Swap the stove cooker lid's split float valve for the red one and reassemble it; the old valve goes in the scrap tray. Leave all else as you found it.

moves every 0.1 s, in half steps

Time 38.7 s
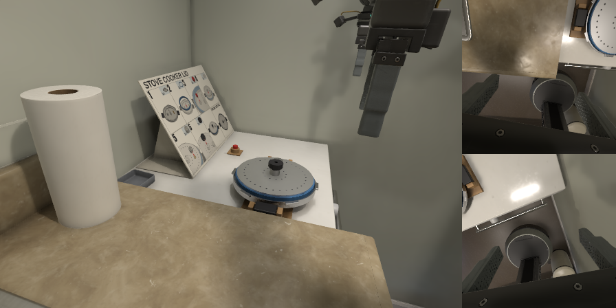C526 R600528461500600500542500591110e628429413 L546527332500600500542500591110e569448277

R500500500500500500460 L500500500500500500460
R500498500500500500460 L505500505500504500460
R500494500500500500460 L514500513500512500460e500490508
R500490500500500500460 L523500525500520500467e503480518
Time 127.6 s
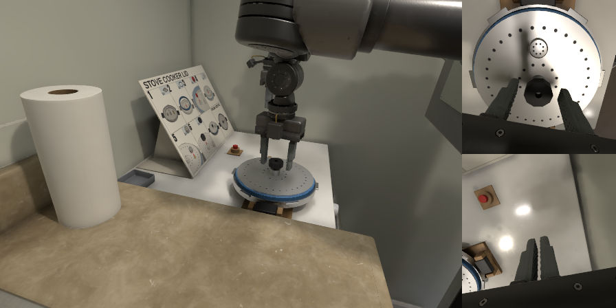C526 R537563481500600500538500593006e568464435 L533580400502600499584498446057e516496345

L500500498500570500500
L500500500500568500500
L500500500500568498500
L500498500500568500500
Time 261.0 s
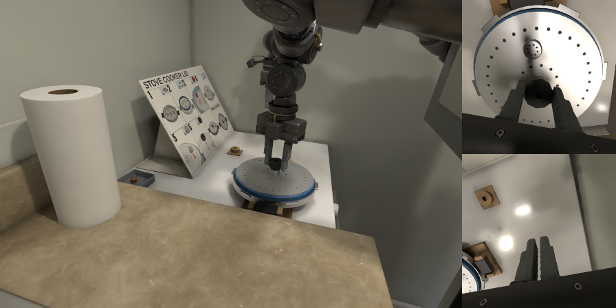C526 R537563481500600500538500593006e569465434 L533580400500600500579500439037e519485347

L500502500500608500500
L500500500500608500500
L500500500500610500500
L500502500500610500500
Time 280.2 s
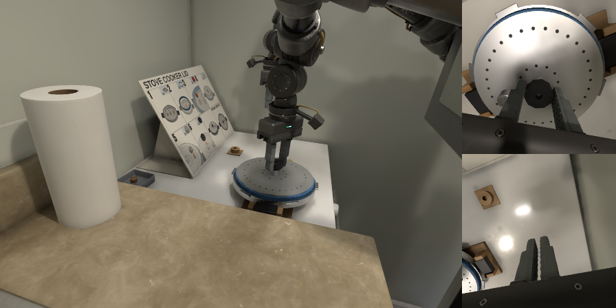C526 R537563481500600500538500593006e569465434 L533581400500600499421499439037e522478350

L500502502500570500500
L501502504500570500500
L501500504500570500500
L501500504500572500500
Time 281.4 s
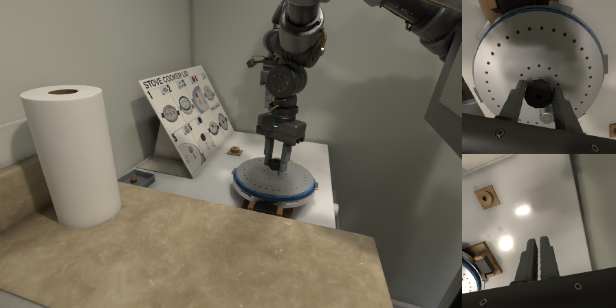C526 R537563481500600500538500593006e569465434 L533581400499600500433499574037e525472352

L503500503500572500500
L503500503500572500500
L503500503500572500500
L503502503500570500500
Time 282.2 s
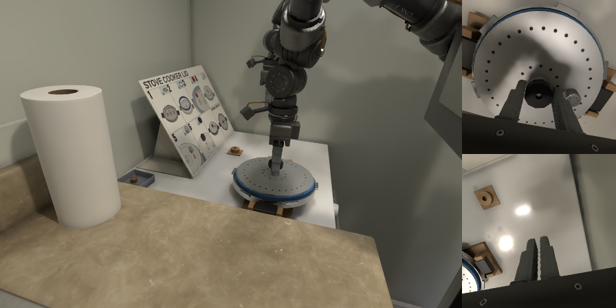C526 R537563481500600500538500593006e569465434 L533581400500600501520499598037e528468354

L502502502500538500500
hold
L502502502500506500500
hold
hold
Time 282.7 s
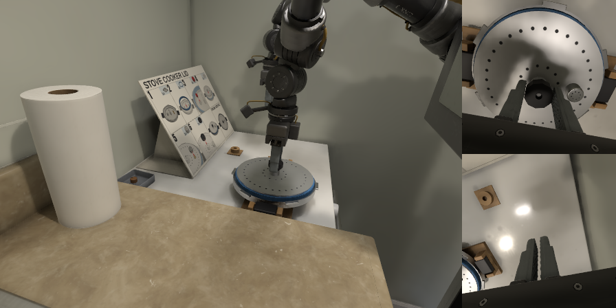C526 R537563481500600500538500593006e569465434 L533581400500600501532499595037e529467355

L502502502500500500504
L502500502
hold
L502500500
hold
hold
L500498500
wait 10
L500500500500500500520
hold
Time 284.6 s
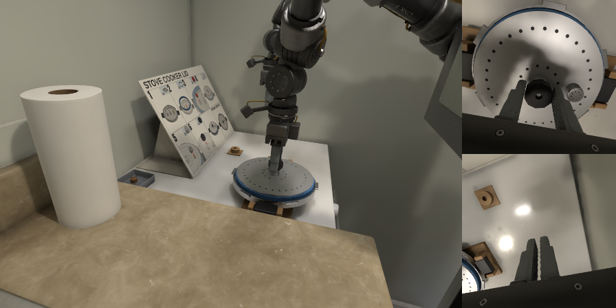C526 R537563481500600500538500593006e569465434 L533581400500600501532499595037e529467355

hold
hold
hold
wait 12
L500500500500492500500
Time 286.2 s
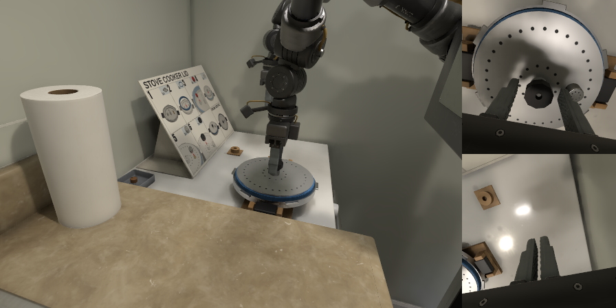C526 R537563481500600500538500593006e569465434 L533581400500600501532499595057e529467355

L500500500500470500500
L500500500500446500500
L502500500500434500500
L502500500500432500500
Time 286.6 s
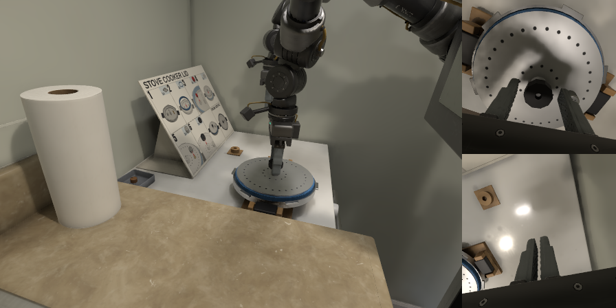C526 R537563481500600500538500593006e569465434 L533581400500600501503499600057e527469354

L500500500500432500500
L500498500500432500500
L500500500500432500500
L500500498500432500500
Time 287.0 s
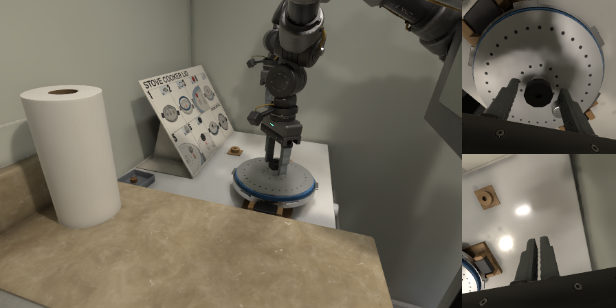C526 R537563481500600500538500593006e569465434 L533581400500600500458500591057e526472352

L500500500500432500500
L500498500500432500500
L502500500500432500500
L502500500500432500500
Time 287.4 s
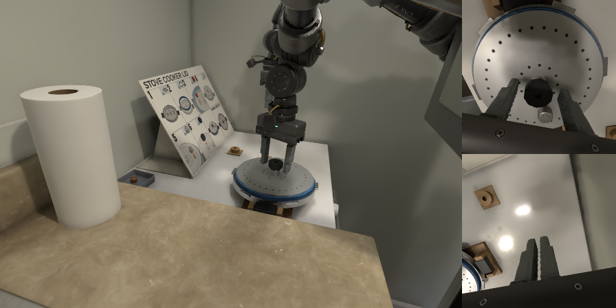C526 R537563481500600500538500593006e569465434 L533581400500600500421500562057e524475351

L500500500500432500500
L500500500500432500500
L500500500500432500500
L500500500500432500500
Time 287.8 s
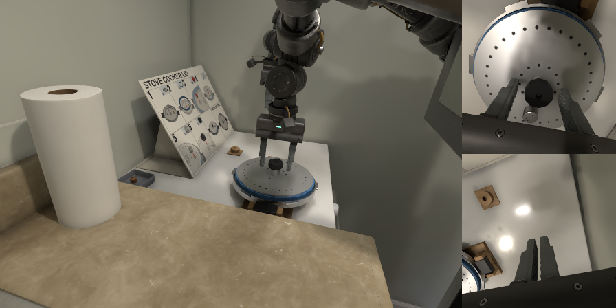C526 R537563481500600500538500593006e569465434 L533581400500600500402500520057e522478349

L498500500500432500500
L500500500500432500500
L502500500500432500500
L502500500500432500500
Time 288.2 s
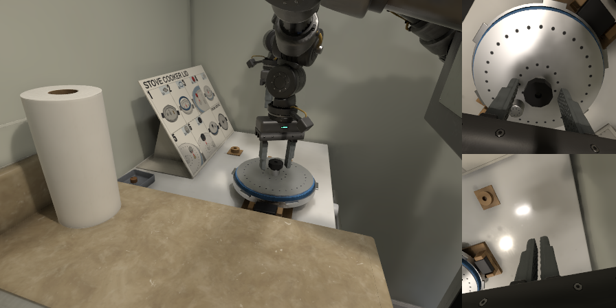C526 R537563481500600500538500593006e569465434 L533581400500600500403500474057e521480348

L500500500500432500500
L500500500500432500500
L500500500500432500500
L500500500500432500500
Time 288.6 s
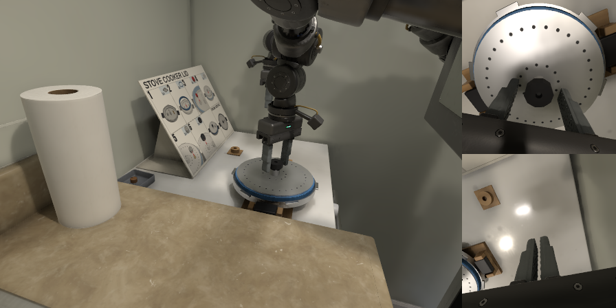C526 R537563481500600500538500593006e569465434 L533581400500600500425500434057e520484347

L500500500500432500500
L500500500500432500500
L500500500500438500500
L500500498500462500500
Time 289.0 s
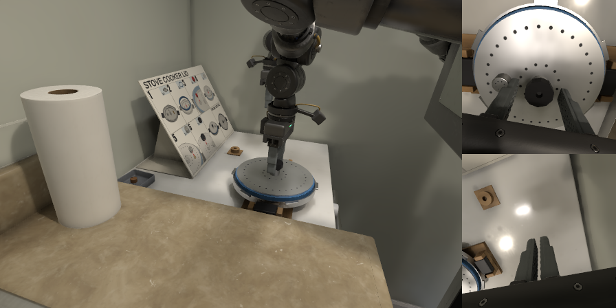C526 R537563481500600500538500593006e569465434 L533581400500600500462500407057e519486346

hold
hold
L502500502
hold
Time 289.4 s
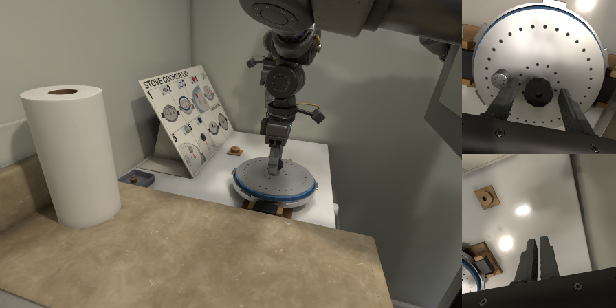C526 R537563481500600500538500593006e569465434 L533581400500600500468500405057e518487346

hold
hold
L500500500500500500493
hold
hold
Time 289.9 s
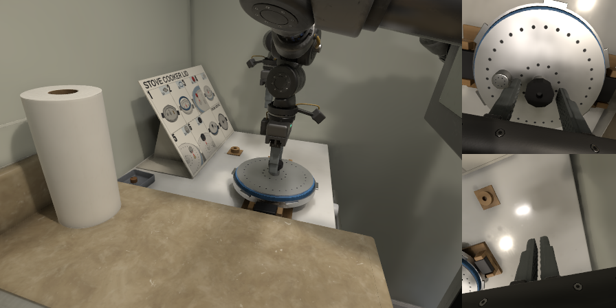C526 R537563481500600500538500593006e569465434 L533581400500600500468500405050e518487346

L500500500500500500493
hold
L500498500500500500493
hold
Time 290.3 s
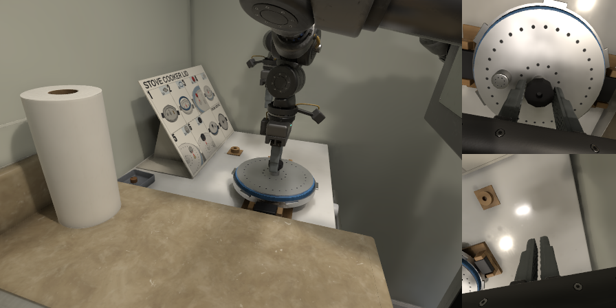C526 R537563481500600500538500593006e569465434 L533581400500600500468500405038e518487346

L502498500500500500493
hold
L502500500500500500493
hold
hold
hold
L500500500
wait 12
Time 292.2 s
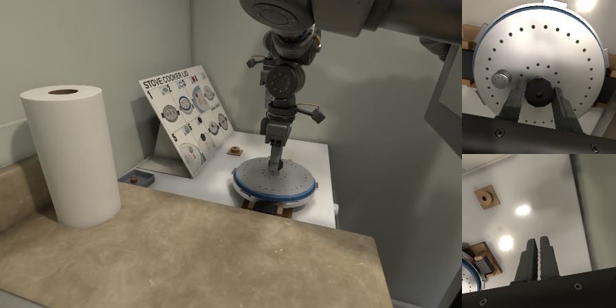C526 R537563481500600500538500593006e569465434 L533581400500600500468500405037e518487346

L500500500500504500500
L500500500500516500500
L500500500500528500500
L500500500500534500500
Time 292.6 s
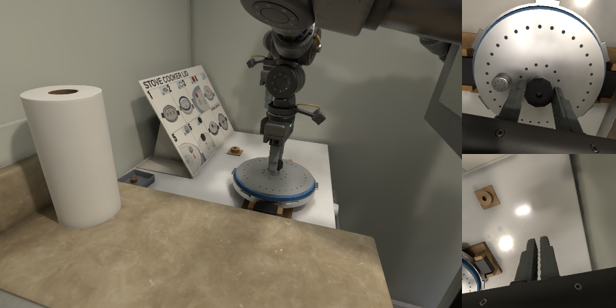C526 R537563481500600500538500593006e569465434 L533581400500600500457500410037e519487346

L500500500500534500500
L500500500500534500500
L500500500500534500500
L500500500500534500500
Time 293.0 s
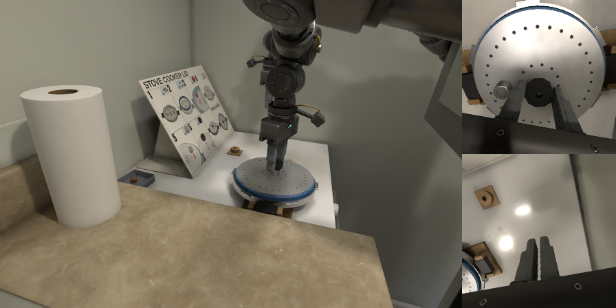C526 R537563481500600500538500593006e569465434 L533581400500600500437500422037e519486347

L500500500500534500500
L500500500500534500500
L500500500500534500500
L500500500500534500500
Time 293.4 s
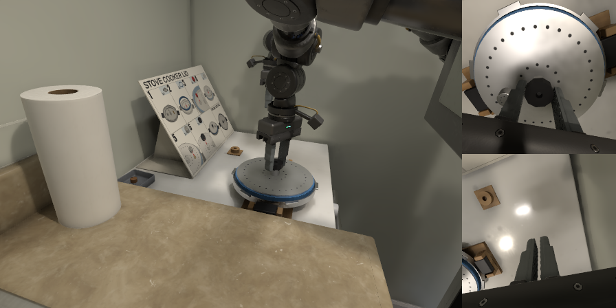C526 R537563481500600500538500593006e569465434 L533581400500600500421500439037e519485347

L500500500500534500500
L500500500500534502500
L500500498500534502500
L500500498500534500500
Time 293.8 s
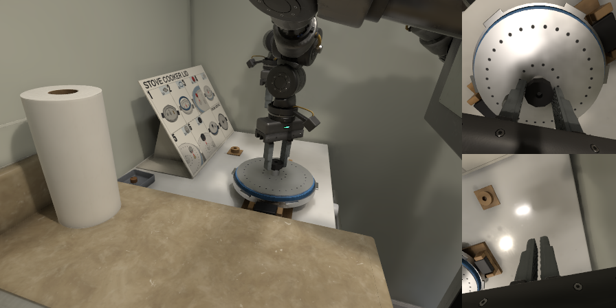C526 R537563481500600500538500593006e569465434 L533581400500600500409500459037e520484347

L500500498500534500500
L500500500500534500500
L500500500500530500500
L500500500500518500500
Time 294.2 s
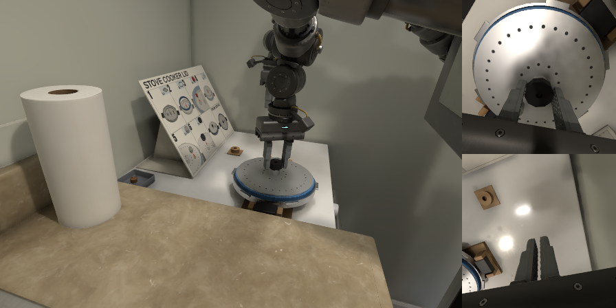C526 R537563481500600500538500593006e569465434 L533581400500600500402500479037e520483348

hold
hold
L500500500500502500500
L500500500500520500500
L500500500500548500500
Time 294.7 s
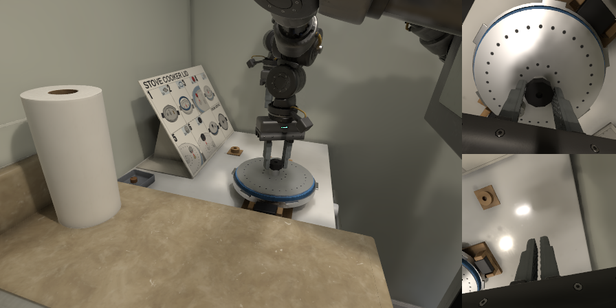C526 R537563481500600500538500593006e569465434 L533581400500600500401500484037e520482348

L500500500500568502500
L500500500500574502500
L500500500500576502500
L500500500500576502500
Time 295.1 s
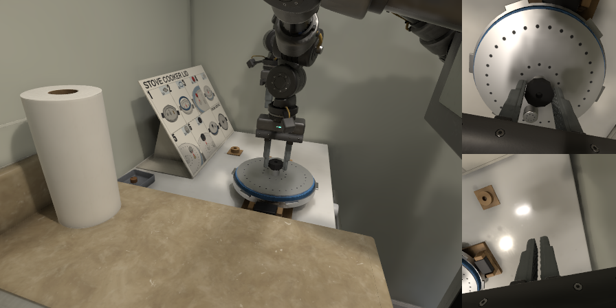C526 R537563481500600500538500593006e569465434 L533581400500600500405500532037e521480348

L500500500500576502500
L500500500500574502500
L500500500500576502500
L500500500500574502500
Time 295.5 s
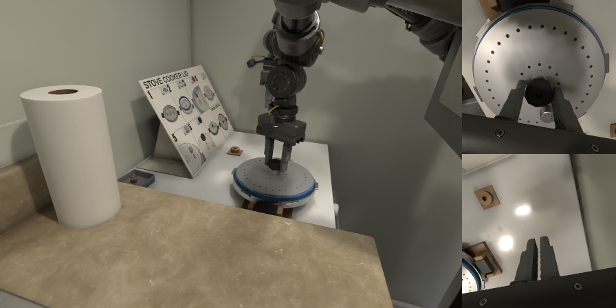C526 R537563481500600500538500593006e569465434 L533581400500600500433500574037e522478349

L500500500500576502500
L500500500500576502500
L500500500500576502500
L500500500502574500500
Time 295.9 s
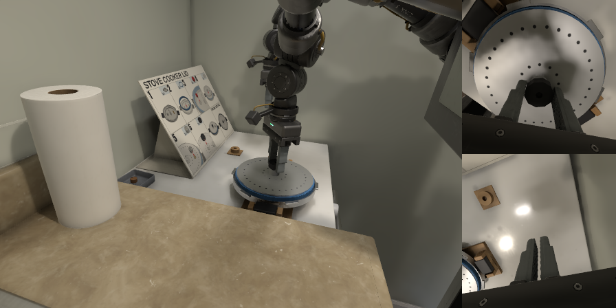C526 R537563481500600500538500593006e569465434 L534581400500600500478500598037e523476351

L500500500502574500500
L500500500502556500500
hold
hold
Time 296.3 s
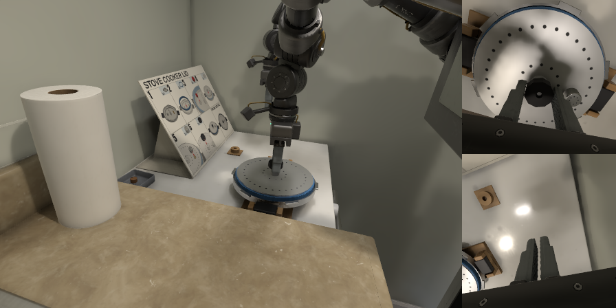C526 R537563481500600500538500593006e569465434 L534581400500600500515500599037e524474351

hold
L500500500500500500520
hold
hold
hold
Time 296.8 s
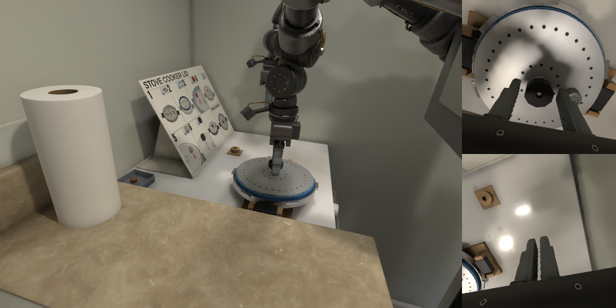C526 R537563481500600500538500593006e569465434 L533581400500600500515500599057e524474351

hold
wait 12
L500500500500492500500
L500500500500470500500
L500500500500446500500
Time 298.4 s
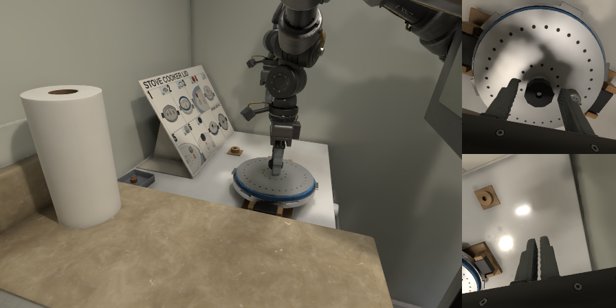C526 R537563481500600500538500593006e569465434 L533581400500600500508500600057e524474351

L500500500500434500500
L500500500500432500500
L500500500500432500500
L500500498500432500500
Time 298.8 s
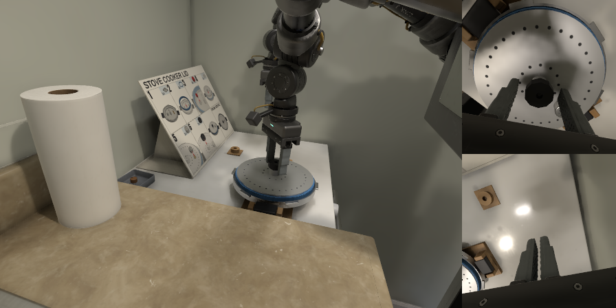C526 R537563481500600500538500593006e569465434 L533581400500600500463500593057e522477350

L500498500500430500500
L500500498500432500500
L500500500500432500500
L500500500500432500500
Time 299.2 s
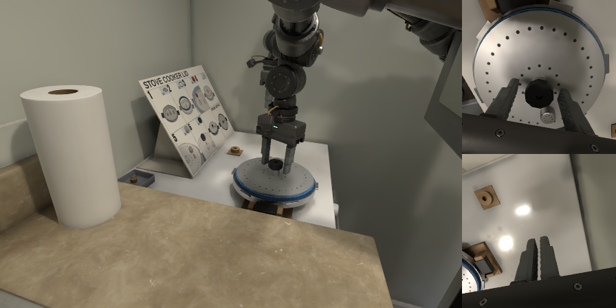C526 R537563481500600500538500593006e569465434 L533581400500600500425500566057e521480348

L500498502500432500500
L500500500500432500500
L500500500500432500500
L500500500500432500500
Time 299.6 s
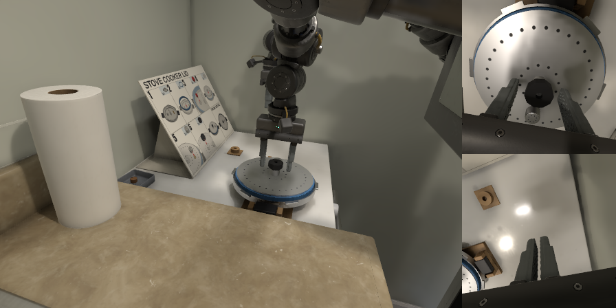C526 R537563481500600500538500593006e569465434 L533581400500600500403500525057e520483347

L500500500500432500500
L500500500500432500500
L500500500500432500500
L500500500500432500500
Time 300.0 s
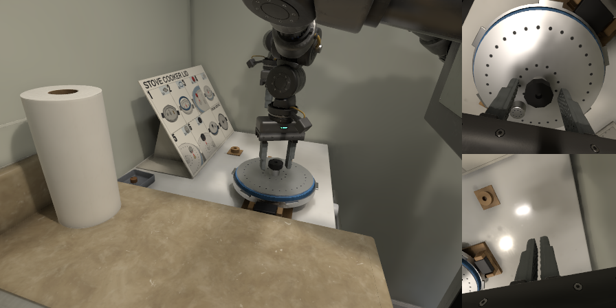C526 R537563481500600500538500593006e569465434 L533581400500600500402500479057e519486346

L500500500500432500500
L500500500500432500500
L500500500500432500500
L500500500500432500500
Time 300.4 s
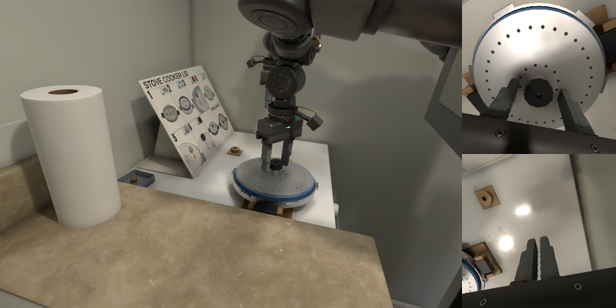C526 R537563481500600500538500593006e569465434 L533581400500600501422500438057e518489346

L502500500500432500500
L502500500500432500500
L502500500500432500500
L500500500500432500500
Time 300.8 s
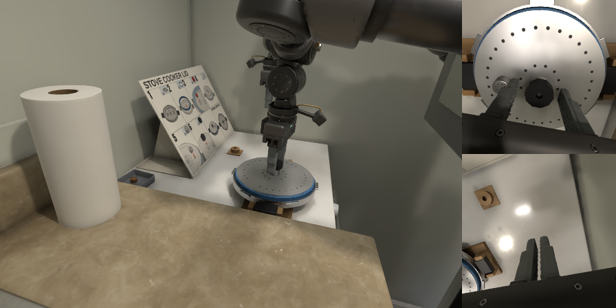C526 R537563481500600500538500593006e569465434 L533581400500600501458501409057e517491345

L500500500500440500500
L500500500500462500500
hold
hold
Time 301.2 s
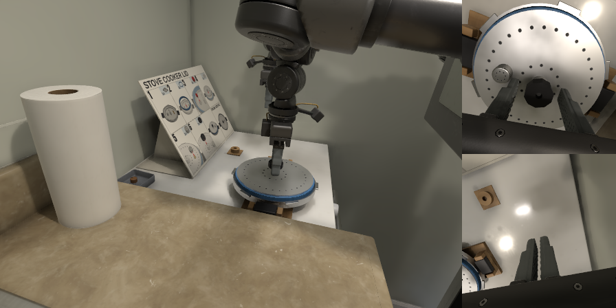C526 R537563481500600500538500593006e569465434 L533581400500600501485501401057e517493345

hold
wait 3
L500500500500500500493
hold
hold
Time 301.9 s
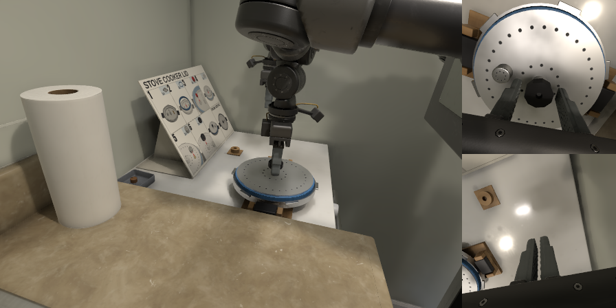C526 R537563481500600500538500593006e569465434 L533581400500600501485501401050e517493345

L502500500500500500493
hold
L500498500500500500493
L500498500
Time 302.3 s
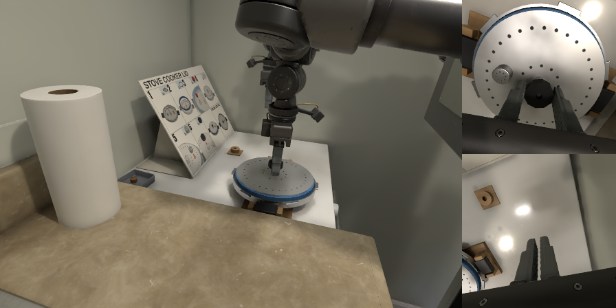C526 R537563481500600500538500593006e569465434 L533581400500600501485501401038e517493345

L500498500500500500493
hold
L500498500500500500493
L500498500500500500504
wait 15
L500498500500510500500
L500498500500540500500
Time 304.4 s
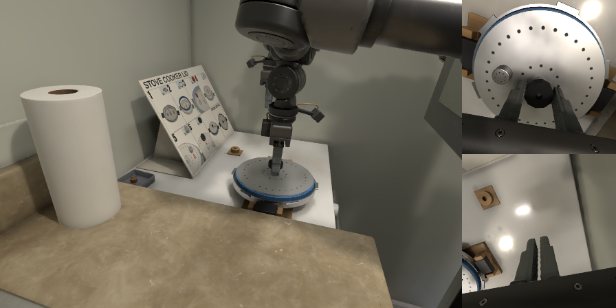C526 R537563481500600500538500593006e569465434 L533581400500600501481501402037e517493345

L500498500500570500500
L500498500500586500500
L500498500500588500500
L500498500500588500500
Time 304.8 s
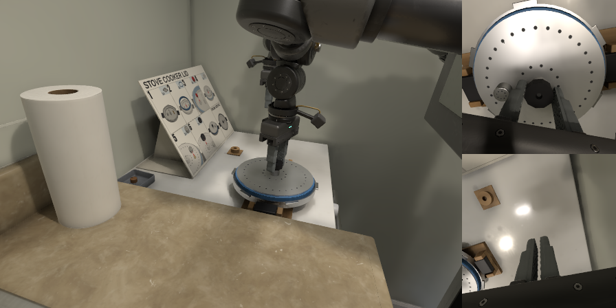C526 R537563481500600500538500593006e569465434 L533581400500600501431501427037e517491345

L502498500500588502500
L502498500500588502500
L502498500500588500500
L500498500500588500500
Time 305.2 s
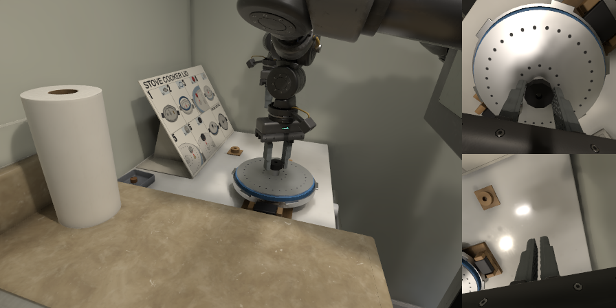C526 R537563481500600500538500593006e569465434 L533581400500600501404500472037e518489346

L500498500500588500500
L500498500500588502500
L500498500500588502500
L500498500500590502500
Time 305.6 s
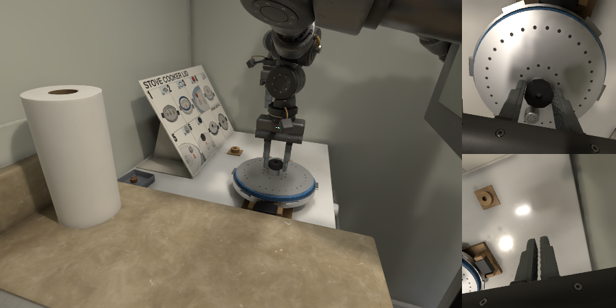C526 R537563481500600500538500593006e569465434 L533581400500600501407500536037e519486346

L500500500500590502500
L500500500500584500500
L500500500500564500500
L500498500500544500500
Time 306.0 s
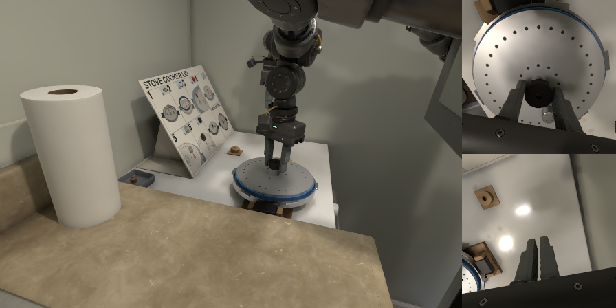C526 R537563481500600500538500593006e569465434 L533581400500600500435500576037e519484347

L500498500500534500500
L500498500500532500500
L500500500500530500504
L500500500500530500500
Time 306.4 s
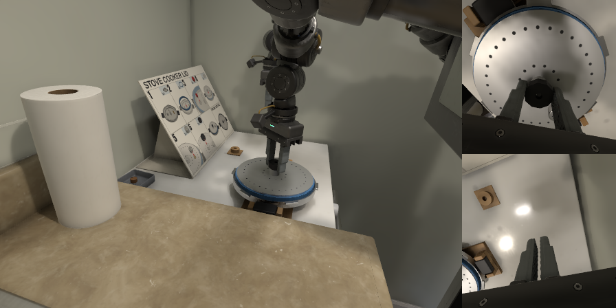C526 R537563481500600500538500593006e569465434 L533581400501600500452500588036e520483347

L500500500500530502500
L500500500500532502500
L500500500500494500500
hold
